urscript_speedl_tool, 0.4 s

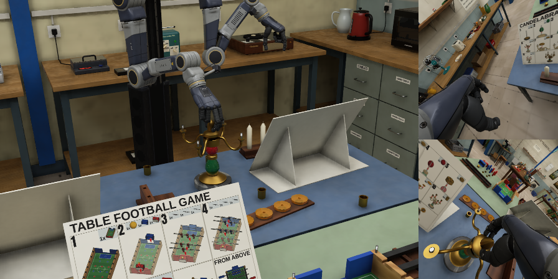R -8 583 1505, 0 100 0, 56 1 -83, 31, tips 14 24 124, 24 69 125, 6 70 125, -10 41 61, -22 40 55. L 282 444 2090, 0 100 0, -96 0 29, 43, tips 15 -7 124, 15 -87 126, 6 -44 74, -10 -40 66, -21 -39 60. Base. Camera 811, -1 39 92, 100 3 0

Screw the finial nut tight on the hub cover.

speedl(in_tool([0.001, 0.001, -0.001, 0.00, 0.00, -1.68]), a=5) # right
rq_move(172) # right
set_thumb([0.000, 0.000, 0.000]) # right
set_index([0.000, 0.000, 0.000]) # right
set_middle([0.000, 0.000, 0.000]) # right
set_ring([0.000, -0.001, 0.005]) # right
set_little([0.001, -0.001, 0.004]) # right
speedl(in_tool([0.000, 0.000, 0.000, 0.00, 0.00, 0.00]), a=5) # left
rq_move(141) # left
set_thumb([0.000, 0.000, 0.000]) # left
set_index([0.000, 0.000, 0.000]) # left
set_middle([0.000, 0.000, 0.000]) # left
set_ring([0.000, 0.000, 0.000]) # left
set_little([0.000, 0.000, 0.000]) # left
set_base([0.000, 0.000, 0.000])
